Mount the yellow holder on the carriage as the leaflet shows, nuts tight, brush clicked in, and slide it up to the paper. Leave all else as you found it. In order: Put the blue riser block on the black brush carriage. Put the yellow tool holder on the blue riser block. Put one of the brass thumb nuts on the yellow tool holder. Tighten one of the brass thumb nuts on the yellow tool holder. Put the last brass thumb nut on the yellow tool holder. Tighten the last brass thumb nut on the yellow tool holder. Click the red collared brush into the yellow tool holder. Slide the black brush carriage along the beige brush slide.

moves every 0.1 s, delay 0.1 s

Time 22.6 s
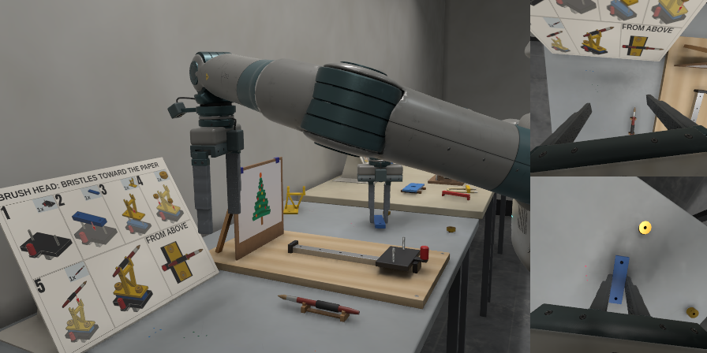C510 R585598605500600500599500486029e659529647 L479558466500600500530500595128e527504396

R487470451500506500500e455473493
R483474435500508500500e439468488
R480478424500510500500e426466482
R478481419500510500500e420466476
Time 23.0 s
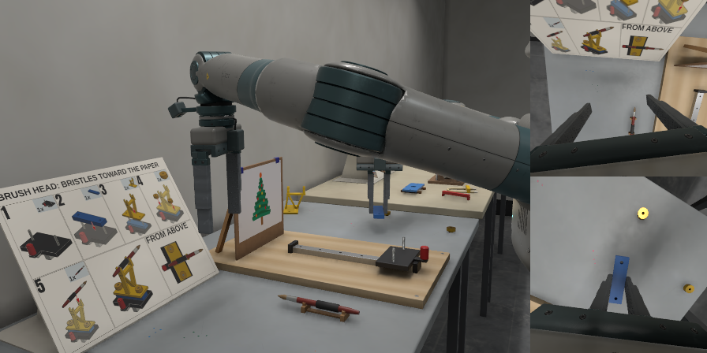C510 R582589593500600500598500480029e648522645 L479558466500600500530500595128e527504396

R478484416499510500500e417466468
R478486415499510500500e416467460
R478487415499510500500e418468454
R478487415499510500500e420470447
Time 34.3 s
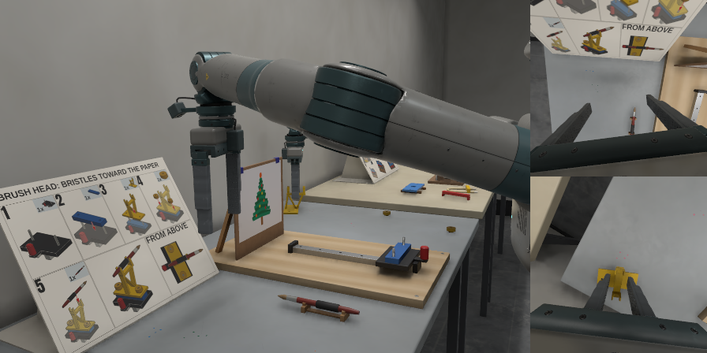C510 R526590658500600500488500401040e608521632 L479558465500600500530500595128e527504396

hold
hold
hold
hold
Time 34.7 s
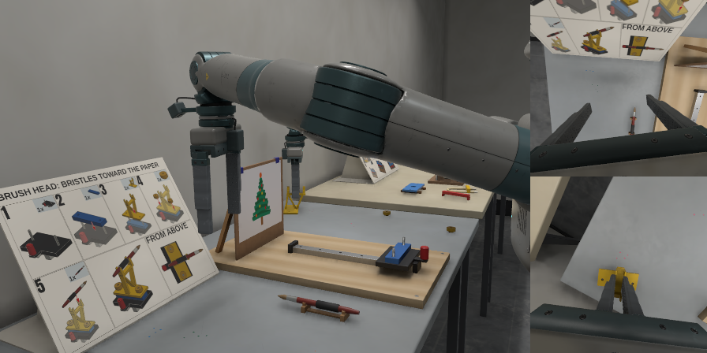C510 R526590658500600500488500401015e608521632 L479558465500600500530500595128e527504396

hold
R501485498
R502473496
R505465484e503480498
R509466469
R514471449500498500500
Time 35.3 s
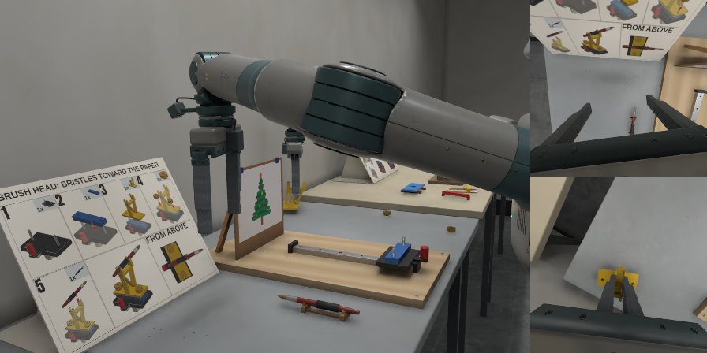C510 R526585657500600500488500401015e609518631 L479558466500600500530500595128e527504396

R519476432500493500500
R522482421499477499500
R524485415499459499500
R524488413499446499500
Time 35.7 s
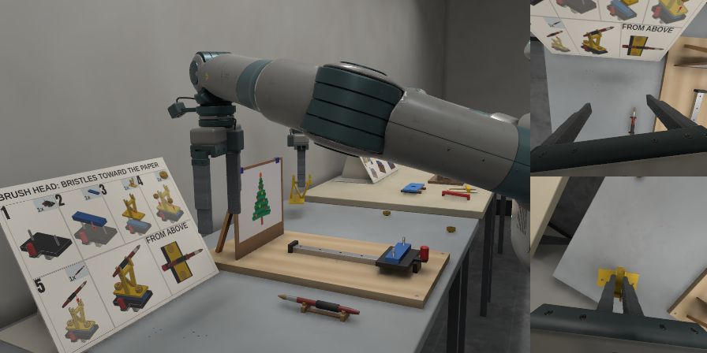C510 R531577639499600501496501400015e617512634 L479558465500600500530500595128e527504396

R524489412499439499500e504493500
R524491413499437499500e498492497
R525491412499436499500e492492494
R525491412499435499500e486492491
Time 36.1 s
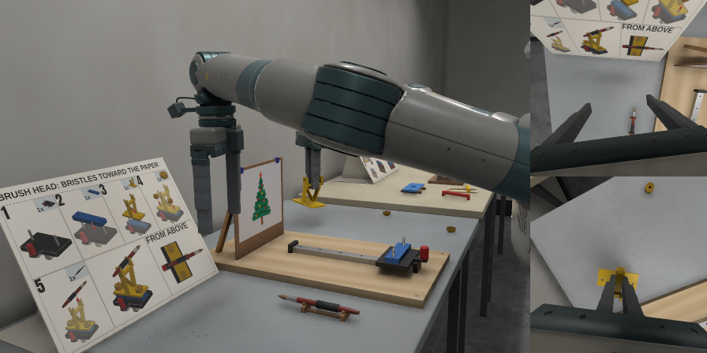C510 R538574612499600501553501415015e620509635 L479558465500600500530500595128e527504396

R524491412499435499500e480493488
R524492412499435499500e474491484
R524492412499435499500
R524492412499435499500
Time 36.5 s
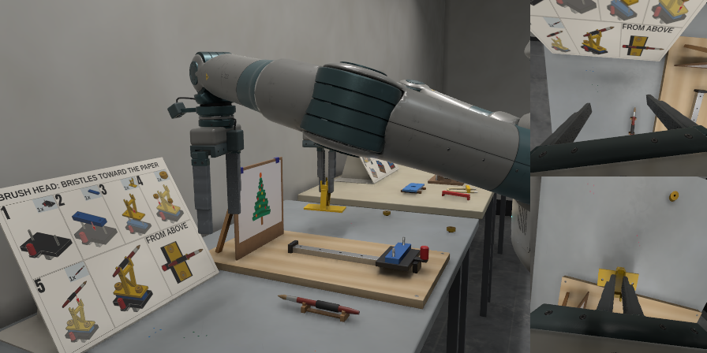C510 R545571585499600501595501469015e616506632 L479558465500600500530500595128e527504396

R524492412499435499500
R524492412499435499500e456490467
R524492412499435499500
R524492412499440499500
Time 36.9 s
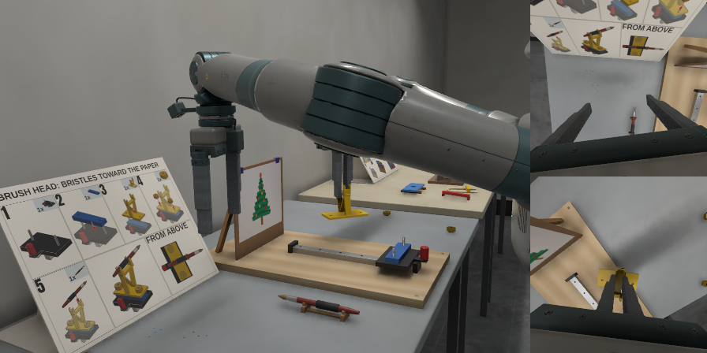C510 R551569558499600501593500537015e605503624 L479558465500600500530500595128e527504396

R524492412499447499500
R524492414499463500500e452486445
R523493418499478500500e457482442
R519493431
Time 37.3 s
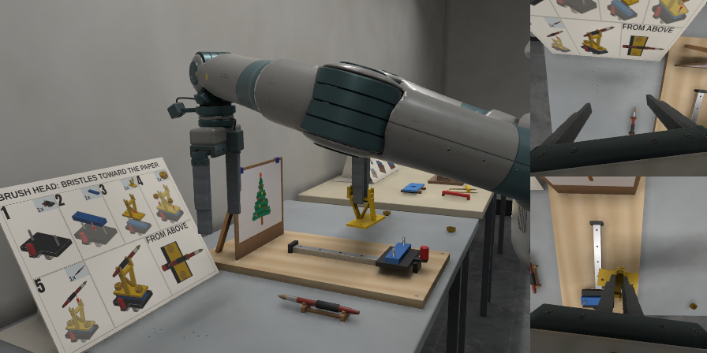C510 R558567532500600501557499582015e589499610 L479558465500600500530500595128e527504396

R516495448
R510496468
R506498484
hold
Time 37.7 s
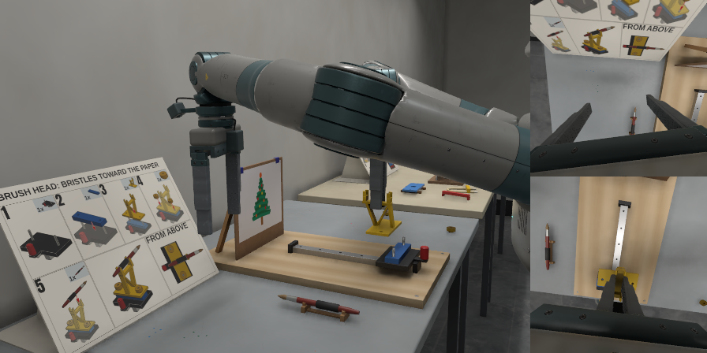C510 R563565513500600501550500587015e580494596 L479558465500600500530500595128e527504396

hold
hold
hold
R501499500
hold
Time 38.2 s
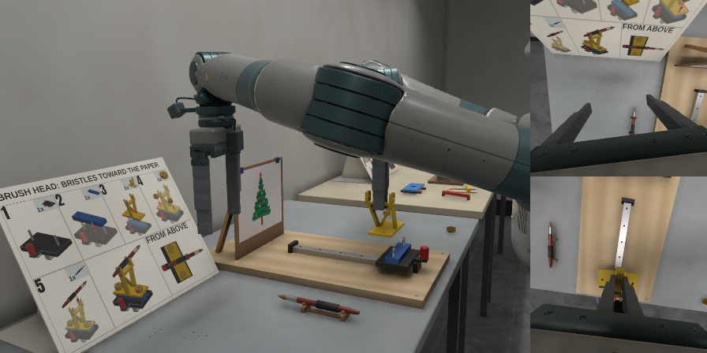C510 R563565511500600500550500587015e580494595 L479558465500600500530500595128e527504396

R501499501
hold
R501500502
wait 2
R501499500
hold
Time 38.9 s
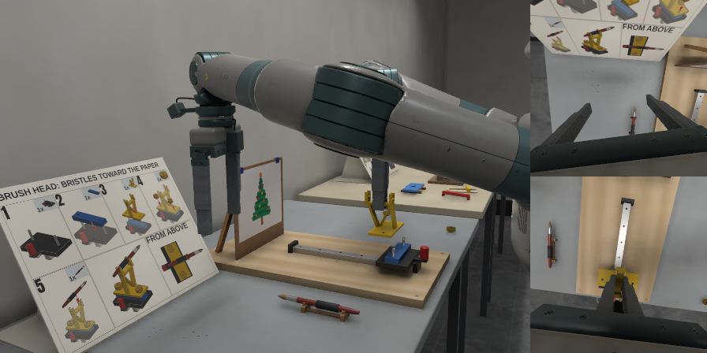C510 R563565512500600500550500587015e580494595 L479558465500600500530500595128e527504396

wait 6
R506502497
R511505494
R514507490500501500500
R515508490
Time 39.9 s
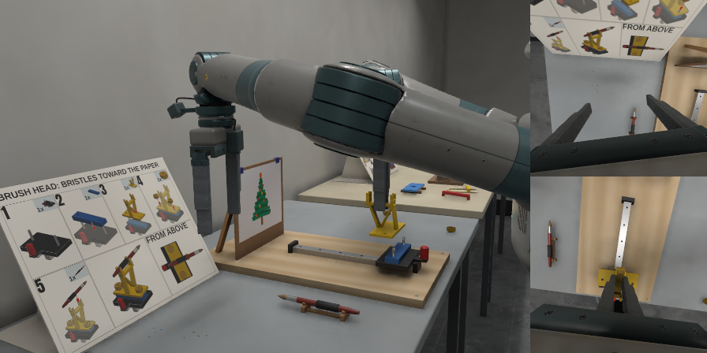C510 R564566511500600500550500587015e579494594 L479558465500600500530500595128e527504396

R511508492
R507508496
R504507498
R502507500
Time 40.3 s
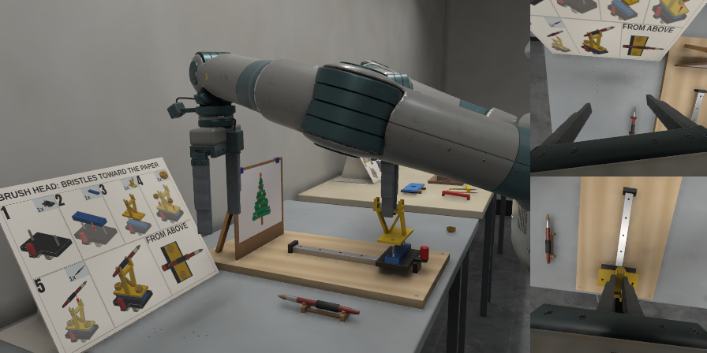C510 R568569508500600500551500586015e578494592 L479558465500600500530500595128e527504396

R502507500
R502508500
R501509500e498504500
R501510501
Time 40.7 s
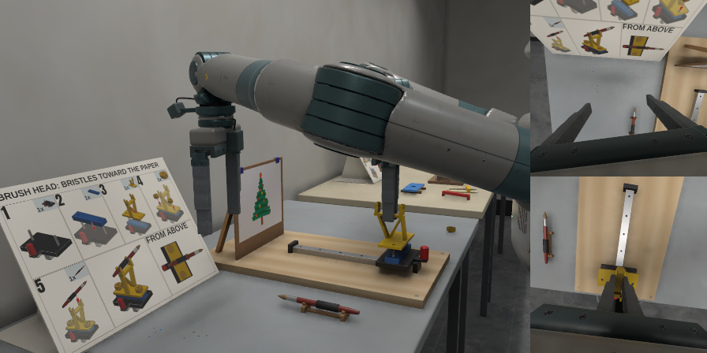C510 R568571508500600500551500586015e577496592 L479558465500600500530500595128e527504396

R501511501
R502511501
R501508500
R501504500
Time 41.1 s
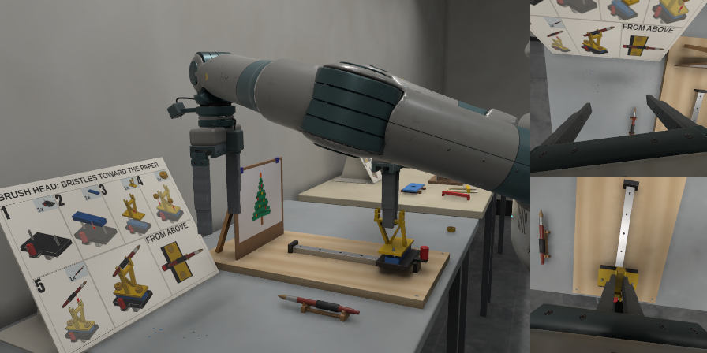C510 R568575508500600500551500586015e576497592 L479558465500600500530500595128e527504396

hold
hold
hold
R501500501500500500519
hold
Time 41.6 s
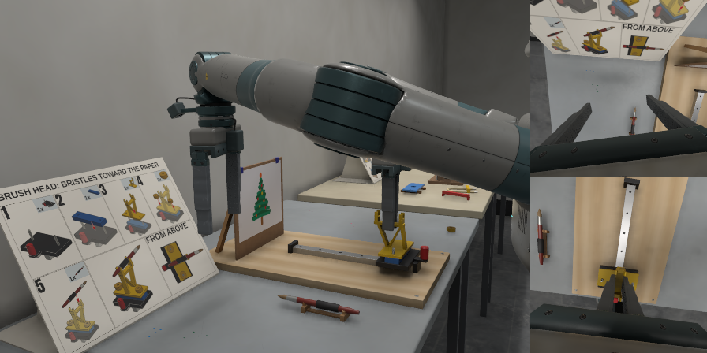C510 R568576508500600500551500586015e576497592 L479558465500600500530500595128e527504396

hold
hold
R501497500
R501487500
R501475500
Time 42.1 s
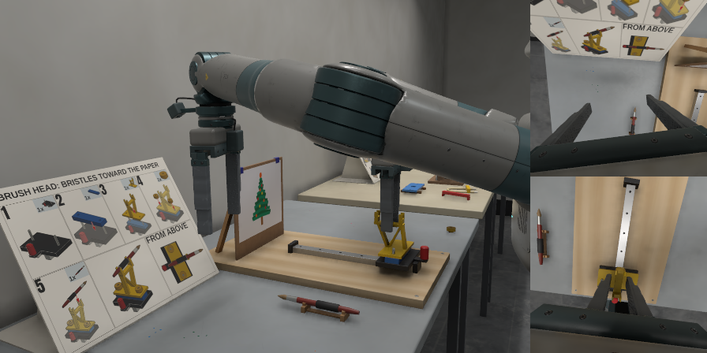C510 R568576508500600500551500586034e576498592 L479558465500600500530500595128e527504396

R501466500
R502464500
R502473501
hold
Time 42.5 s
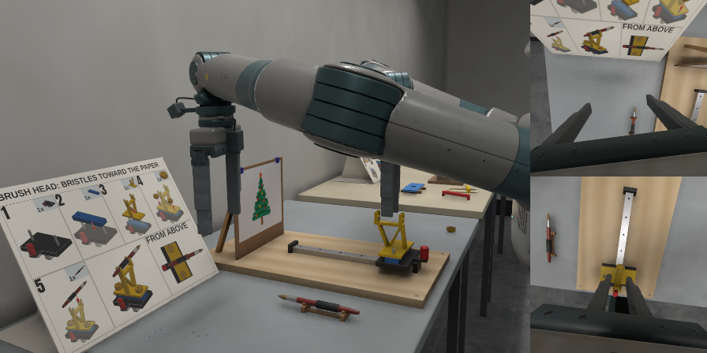C510 R568566508500600500551500586034e578493592 L479558465500600500530500595128e527504396

R502493501
hold
R501498500
hold
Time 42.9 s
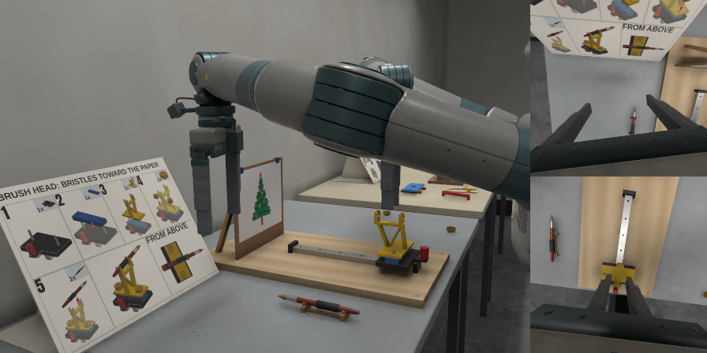C510 R568563508500600500551500586034e579492592 L479558465500600500530500595128e527504396

hold
R501496500e501495500 L501495501e499498503
R501489501e501489500 L501489501e499491503
R501481501e501481500 L502480501e499483503
R502472501e500476501 L502472500e499476503
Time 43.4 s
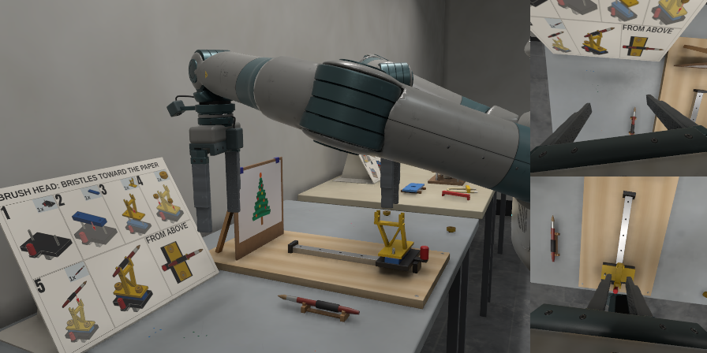C510 R568562508500600500551500586034e579490592 L479556465500600500530500595128e527503396

R502466500e501471500 L502465500e499471503
R502466500e500471500 L501465500e499470503
R501467500e500471500 L501466501e499470504
R501469501e499473500 L501468501e499472503
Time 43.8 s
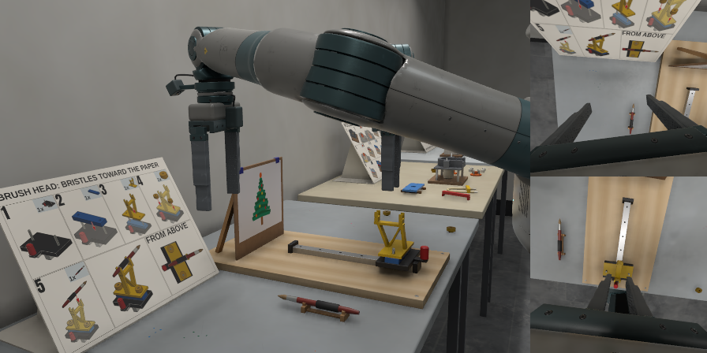C510 R568552508500600500551500586034e580481592 L479546465500600500530500595128e527495396

R501470501e499473501 L501470501e499472503
R501470501e499473501 L502469501e499472503
R502471500e499473500 L502471501e499472502
R502470500e499473500 L502470500e499472502
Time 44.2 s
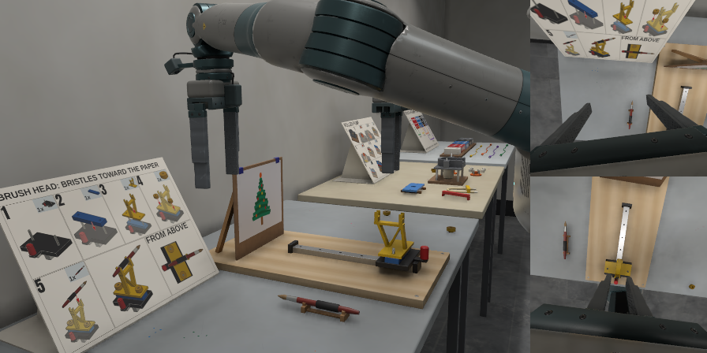C510 R568542508500600500551500586034e580472592 L479537465500600500530500595128e527486396

R502471500e499473500 L501471500e499472502
R501471500e499474501 L501471500e499473502
R501475501e498476501 L501474501e498475502
R501482501e497481501 L501481501e498480502
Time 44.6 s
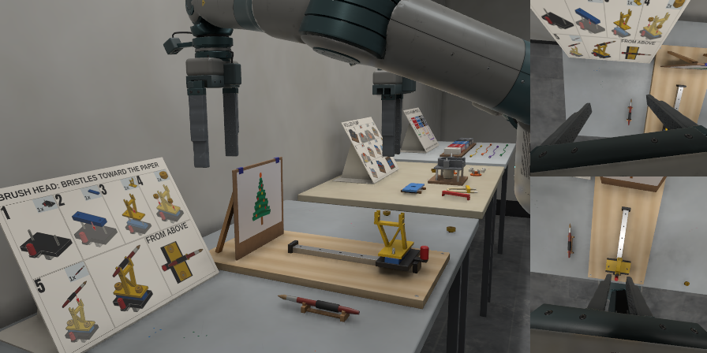C510 R568534508500600500551500586034e580463592 L479528465500600500530500595128e527477396

hold
hold
hold
hold
